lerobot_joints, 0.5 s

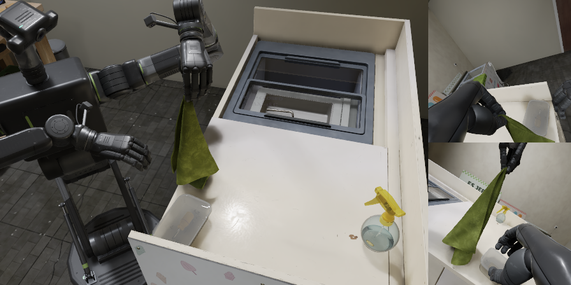R joints 110 13 -91 115 -127 45 -103, 360 189 185, 14 42 -90, 57 71 42, 33, tips 15 23 124, 21 71 125, 4 71 125, -12 72 122, -28 73 109. L joints 136 79 -82 105 106 -85 24, 374 350 357, 21 -23 -95, -94 21 -26, 0, tips 13 -39 125, 17 -51 126, 4 -49 125, -13 -47 122, -28 -49 109. Torso joints 320. Camera 1079 104 919, -65 28 -70, 45 89 -5
{"right_j1.pos": 110.3, "right_j2.pos": 13.2, "right_j3.pos": -91.4, "right_j4.pos": 114.9, "right_j5.pos": -127.5, "right_j6.pos": 45.3, "right_j7.pos": -102.9, "right_grip.pos": 35, "right_thumb_x.pos": 15.1, "right_thumb_y.pos": 22.8, "right_thumb_z.pos": 124.4, "right_index_x.pos": 21.0, "right_index_y.pos": 71.2, "right_index_z.pos": 125.0, "right_middle_x.pos": 4.0, "right_middle_y.pos": 71.3, "right_middle_z.pos": 125.5, "right_ring_x.pos": -12.4, "right_ring_y.pos": 71.7, "right_ring_z.pos": 121.7, "right_little_x.pos": -27.6, "right_little_y.pos": 73.4, "right_little_z.pos": 109.0, "left_j1.pos": 136.1, "left_j2.pos": 79.3, "left_j3.pos": -81.7, "left_j4.pos": 105.3, "left_j5.pos": 105.8, "left_j6.pos": -84.9, "left_j7.pos": 23.9, "left_grip.pos": 0, "left_thumb_x.pos": 12.8, "left_thumb_y.pos": -39.2, "left_thumb_z.pos": 125.0, "left_index_x.pos": 17.1, "left_index_y.pos": -51.4, "left_index_z.pos": 125.7, "left_middle_x.pos": 4.3, "left_middle_y.pos": -49.2, "left_middle_z.pos": 125.3, "left_ring_x.pos": -12.7, "left_ring_y.pos": -46.8, "left_ring_z.pos": 121.6, "left_little_x.pos": -27.7, "left_little_y.pos": -48.8, "left_little_z.pos": 109.3, "t1.pos": 319.7}

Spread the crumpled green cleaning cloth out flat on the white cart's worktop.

{"right_j1.pos": 110.3, "right_j2.pos": 13.2, "right_j3.pos": -91.4, "right_j4.pos": 114.9, "right_j5.pos": -127.5, "right_j6.pos": 45.3, "right_j7.pos": -102.9, "right_grip.pos": 35, "right_thumb_x.pos": 15.2, "right_thumb_y.pos": 23.1, "right_thumb_z.pos": 124.6, "right_index_x.pos": 21.0, "right_index_y.pos": 71.4, "right_index_z.pos": 125.0, "right_middle_x.pos": 4.0, "right_middle_y.pos": 71.0, "right_middle_z.pos": 125.7, "right_ring_x.pos": -12.5, "right_ring_y.pos": 71.6, "right_ring_z.pos": 121.8, "right_little_x.pos": -27.5, "right_little_y.pos": 73.3, "right_little_z.pos": 109.0, "left_j1.pos": 136.1, "left_j2.pos": 79.4, "left_j3.pos": -81.7, "left_j4.pos": 105.3, "left_j5.pos": 105.8, "left_j6.pos": -85.0, "left_j7.pos": 23.9, "left_grip.pos": 0, "left_thumb_x.pos": 17.6, "left_thumb_y.pos": -63.9, "left_thumb_z.pos": 114.6, "left_index_x.pos": 19.8, "left_index_y.pos": -35.1, "left_index_z.pos": 118.9, "left_middle_x.pos": 4.8, "left_middle_y.pos": -42.9, "left_middle_z.pos": 122.2, "left_ring_x.pos": -12.7, "left_ring_y.pos": -46.8, "left_ring_z.pos": 121.7, "left_little_x.pos": -27.6, "left_little_y.pos": -48.7, "left_little_z.pos": 109.3, "t1.pos": 319.7}
